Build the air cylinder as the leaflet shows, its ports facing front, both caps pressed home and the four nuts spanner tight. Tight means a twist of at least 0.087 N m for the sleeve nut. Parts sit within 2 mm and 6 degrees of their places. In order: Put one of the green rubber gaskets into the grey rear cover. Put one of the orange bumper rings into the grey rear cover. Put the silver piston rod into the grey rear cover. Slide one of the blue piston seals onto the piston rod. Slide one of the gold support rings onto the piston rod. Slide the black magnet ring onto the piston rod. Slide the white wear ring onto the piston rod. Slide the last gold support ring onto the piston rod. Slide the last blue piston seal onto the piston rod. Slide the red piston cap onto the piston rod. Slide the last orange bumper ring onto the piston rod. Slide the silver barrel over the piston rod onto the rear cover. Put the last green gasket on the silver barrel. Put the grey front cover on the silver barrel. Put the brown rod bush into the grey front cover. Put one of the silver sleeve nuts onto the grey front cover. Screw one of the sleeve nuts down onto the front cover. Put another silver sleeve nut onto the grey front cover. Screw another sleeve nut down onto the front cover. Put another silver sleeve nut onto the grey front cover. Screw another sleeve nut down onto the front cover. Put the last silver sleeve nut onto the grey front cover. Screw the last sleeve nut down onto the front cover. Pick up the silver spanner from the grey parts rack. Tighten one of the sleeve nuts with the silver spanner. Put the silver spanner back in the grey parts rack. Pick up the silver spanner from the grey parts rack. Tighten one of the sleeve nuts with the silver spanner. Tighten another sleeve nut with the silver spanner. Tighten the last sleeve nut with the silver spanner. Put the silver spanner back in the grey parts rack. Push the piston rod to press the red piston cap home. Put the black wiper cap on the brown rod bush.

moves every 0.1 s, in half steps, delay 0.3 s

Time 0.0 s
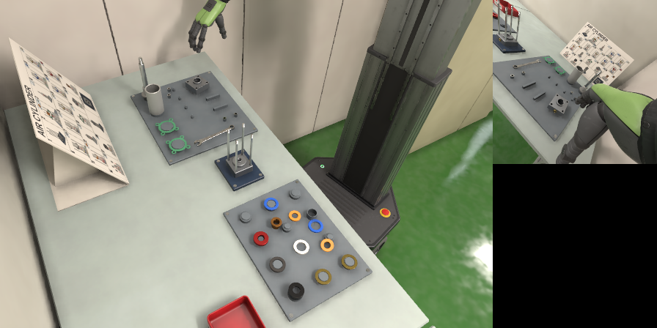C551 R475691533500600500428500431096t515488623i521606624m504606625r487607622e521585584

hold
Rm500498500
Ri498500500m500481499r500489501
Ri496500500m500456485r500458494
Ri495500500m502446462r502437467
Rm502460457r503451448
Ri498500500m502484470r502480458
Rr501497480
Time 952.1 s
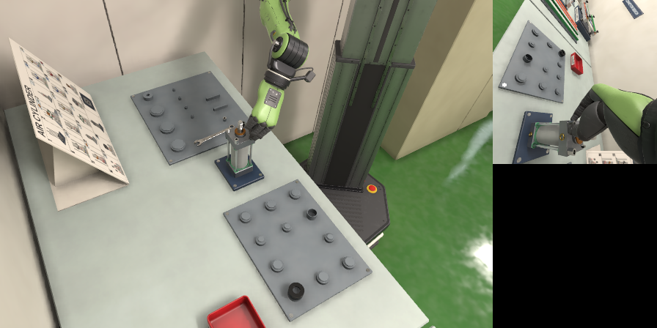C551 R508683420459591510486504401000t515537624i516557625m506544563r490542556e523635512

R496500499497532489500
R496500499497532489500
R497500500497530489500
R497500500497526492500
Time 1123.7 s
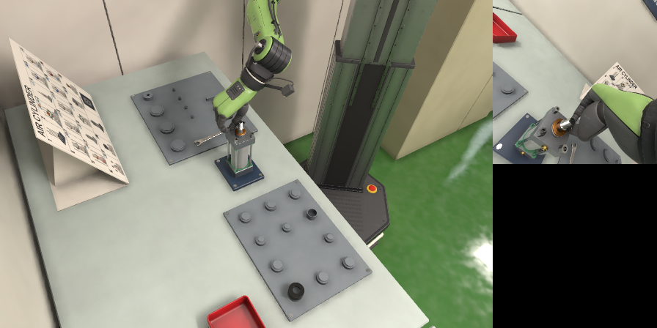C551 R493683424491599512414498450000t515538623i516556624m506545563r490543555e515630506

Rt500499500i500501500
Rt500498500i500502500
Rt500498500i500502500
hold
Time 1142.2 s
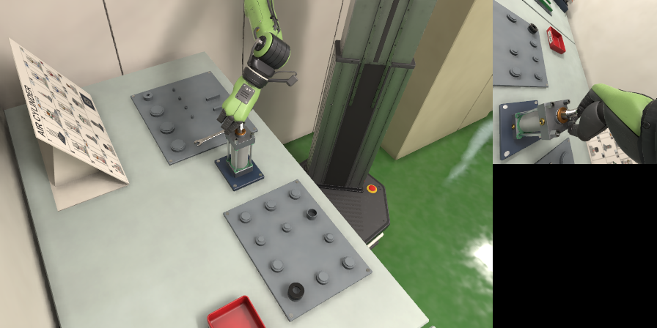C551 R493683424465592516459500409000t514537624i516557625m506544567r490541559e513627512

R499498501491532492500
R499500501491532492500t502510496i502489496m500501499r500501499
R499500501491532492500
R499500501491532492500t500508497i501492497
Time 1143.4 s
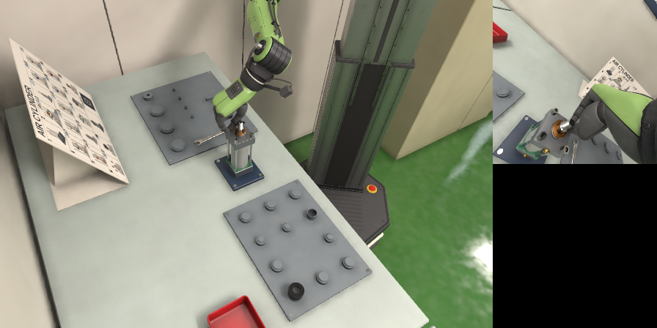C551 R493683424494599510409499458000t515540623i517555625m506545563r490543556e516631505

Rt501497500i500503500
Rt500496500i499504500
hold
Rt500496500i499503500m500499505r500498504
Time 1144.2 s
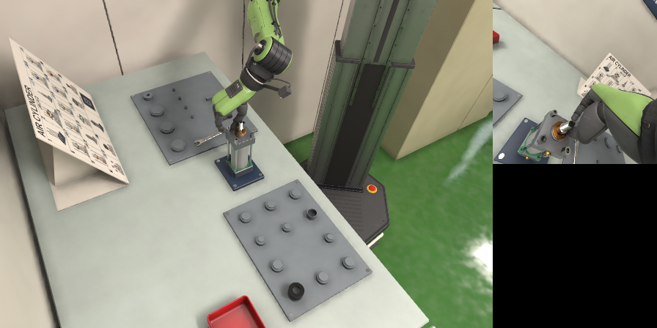C551 R493682424495599509408499460005t515533623i515562625m506543567r490541559e515631505

R501498499507470507500r500500502
R503500500509468508500t500499500
R504500498509466508500m500501502r500500501
R504500498509468508500
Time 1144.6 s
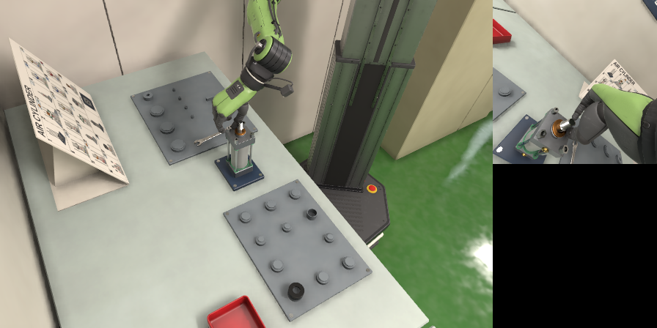C551 R493682424491599512414498449007t515531624i515563625m506542571r490540565e515631506

R504500498510468509500
R503502500510468509500m500501501
R503502500509468511500
R503500500508468510500
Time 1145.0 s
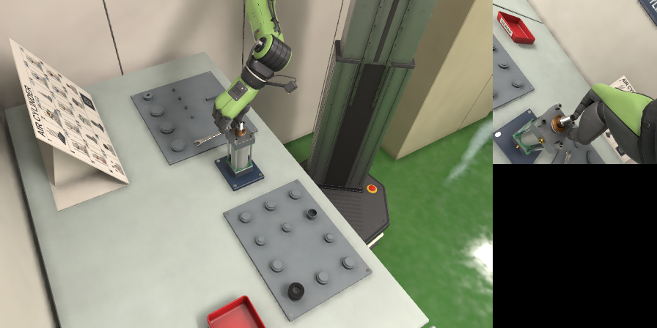C551 R493682424480597516431498428008t515530624i515564625m506543573r490540566e514629508

R506500500509468511500
R506502500509468511500
R504502498509468511500
R503502500508468512500
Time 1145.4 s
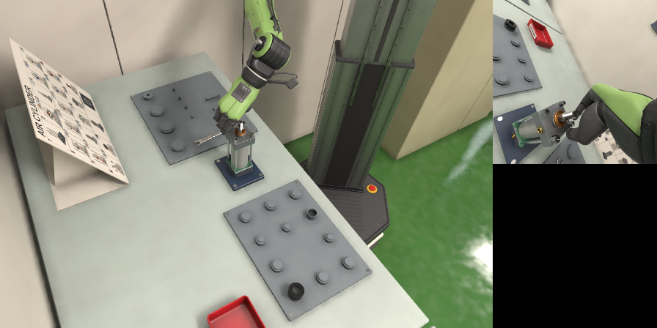C551 R493682424469594517450499413008t515530624i515564625m506543574r490540566e513627511

R504500501508470512500
R503500503508470512500
R504502501508470512500t500502500i500498500
R504504501506474511500t500503500
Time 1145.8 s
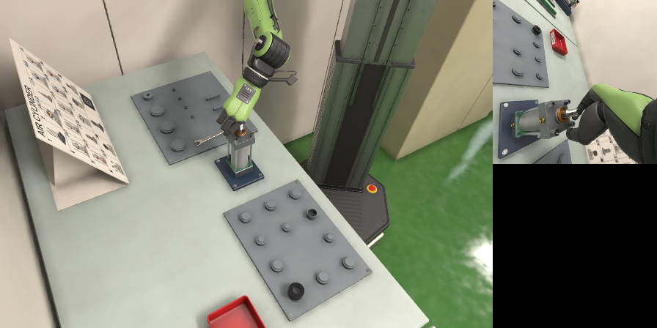C551 R493682424458590514471501404008t515530624i515564625m506543574r490540566e512626513

R503502500505482507500t500502500
R501500501502492504500t500502500i500498500
R500500500501498501500t501507498i501493498m500500498r500500498
Rt500501500i500499500m500501500r501500500
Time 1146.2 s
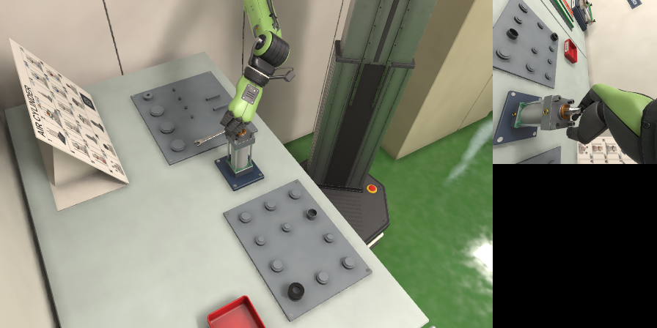C551 R493682424449586510489505401005t515532624i515562625m506543574r490540566e511625515

R500502500500500500500t500504499i500497499m500500499r500500499
Rt500508498i501493498m500500497r500500497
Rt501510497i502491497
R500500500497506497500t501510497i501491497m500500497r500500497
R500498500497514495500m500500497r500500497
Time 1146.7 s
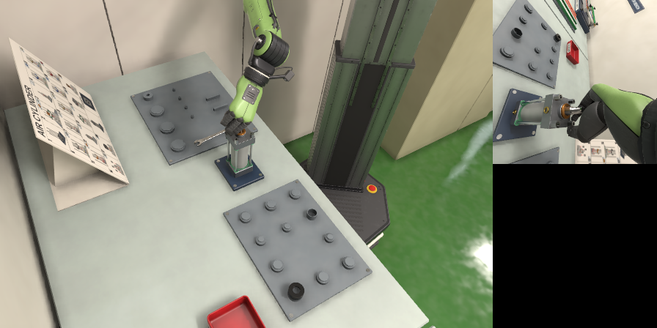C551 R493682424449585510490505401001t515535624i516558624m506544573r490540565e511624515

R499498499495524490500m500500497
R499498499492528488500m500500497r500501497
R499498499492530488500m500500497r500501497
R499498499492532488500
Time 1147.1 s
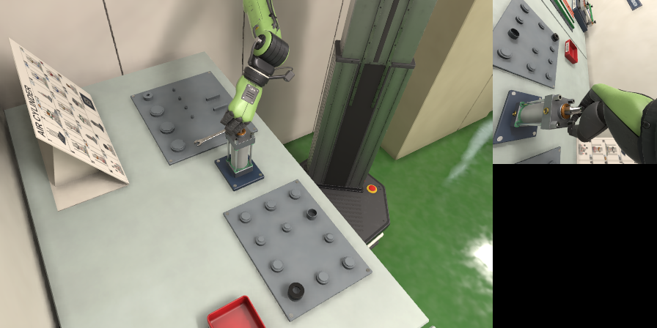C551 R493682424451586511486504401000t515537623i516558624m506544569r490540561e511625515

R497498500491532489500m500500497r500501498
R497498500491532489500
R497498500491532489500
R497498500491532489500t502509497m500501499r500501499
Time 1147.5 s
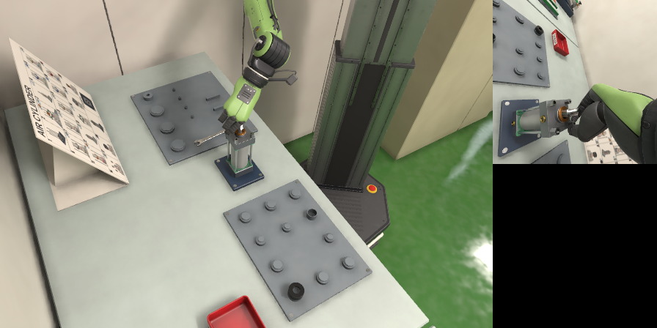C551 R493683424462591515465501406000t515537623i516558624m506544566r490541557e512627512

R497498500491532489500
R499498501491532492500
R499498501491532492500
R497498500491532492500
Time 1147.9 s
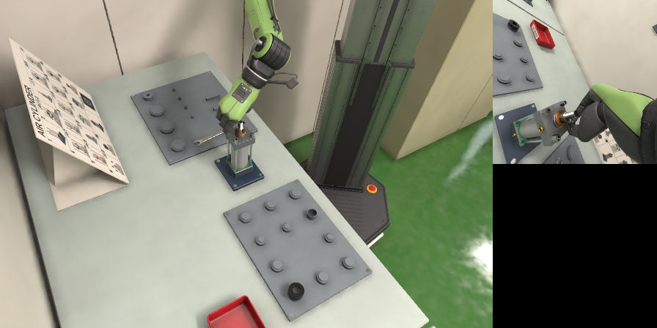C551 R493682424474595516442498419000t515537623i516558624m507545563r490543556e513628510

R499498501491532492500
R499498501491534492500
R499500501491534492500
R499500501490532493500
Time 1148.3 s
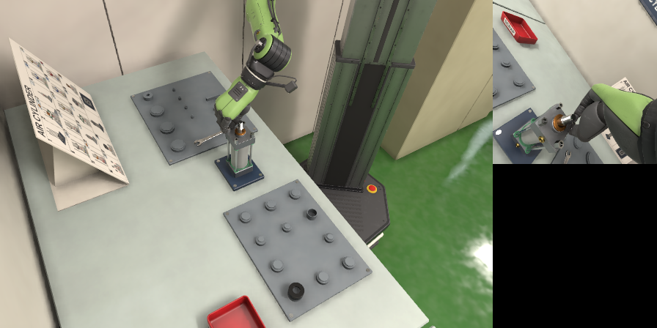C551 R493682424484598515424498435000t515537623i516558624m507545563r490543556e514630507

R499500501491526495500
R499500501494520497500t501506498i501492497
R500500500499512499500t500502499i500497499
R500500500t500499500i500501500
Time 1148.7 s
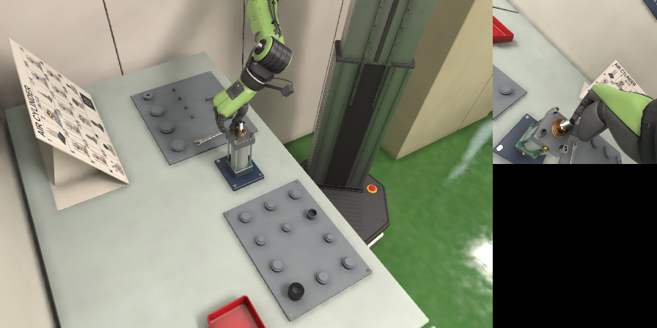C551 R493683424493599511411498454000t515537623i516558624m507545563r490543556e515631505

Rt500498500i500502500
Ri500502500
hold
hold
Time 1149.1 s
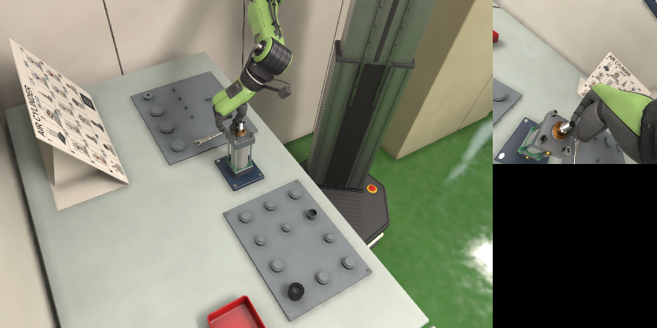C551 R493683424495599510408499461002t515536623i516559624m507545563r490543556e516631504

Rt500498500m500500502r500499503
Rt500496501i499502501m500500504r500498506
Rm500499504r500498508
Rt500497501i500502501m500499507
Ri500501500m500500506r500499504
Rm499500506r500500502
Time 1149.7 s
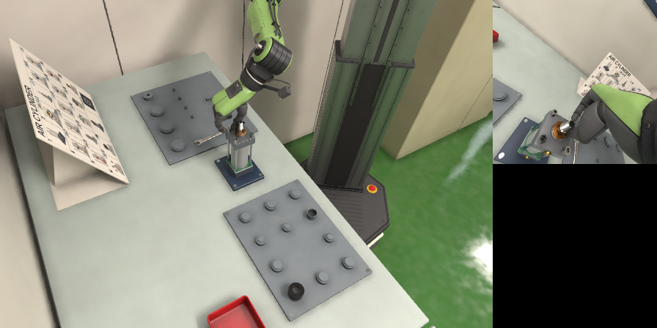C551 R493683424495599510408499461006t515532624i515562625m507545566r490541560e516631504

hold
R500500500500496500500
R500498500503490503500
R500498500504480504500
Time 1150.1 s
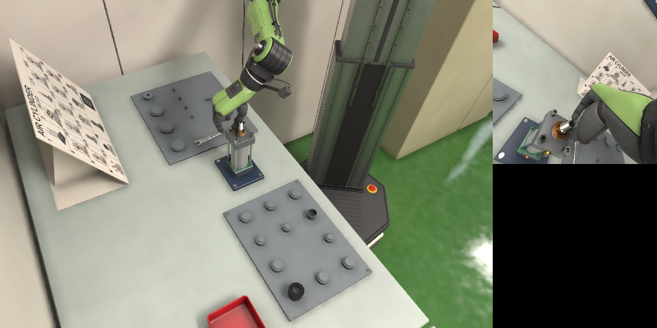C551 R493682424495599510408499461008t515531624i516564625m507544572r490540565e516631504

R501500499507472507500
R503500500507468507500r500500501
R504500498509468508500
R504500498509468508500
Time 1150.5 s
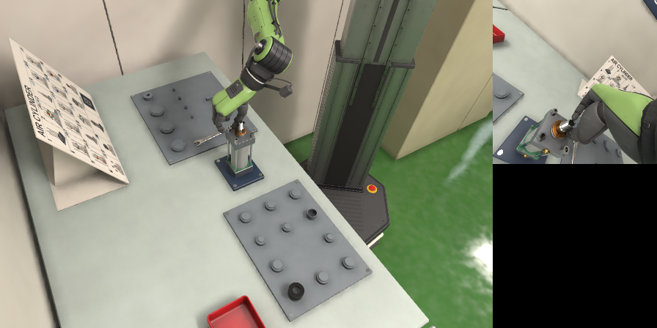C551 R493682424492599511413498451008t515530624i515564625m506544574r490540565e515630506

R504500498509468508500
R503500500510468509500
R503502500510468509500
R503502500509468511500
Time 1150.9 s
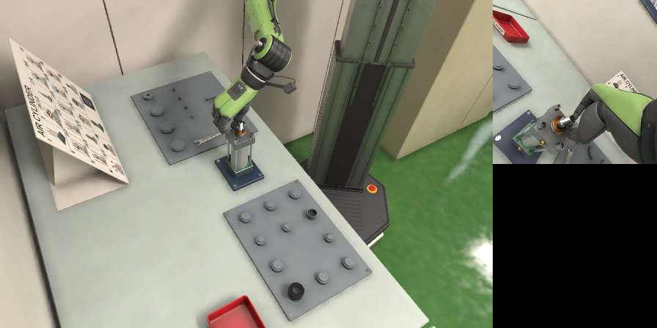C551 R493682424483597515426498432008t515530624i515564625m506544574r490540566e514629508

R503500500508468510500
R503500500509468511500
R504502498509468511500
R504502498509468511500
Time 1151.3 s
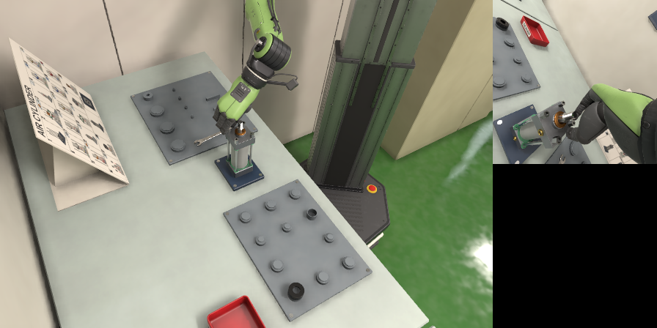C551 R493682424472595517444499417008t515530624i515564625m506544574r490540566e513627511

R504500501508468512500
R504500501508470512500
R504500501508470512500
R504502501508472512500t500502500i500498500
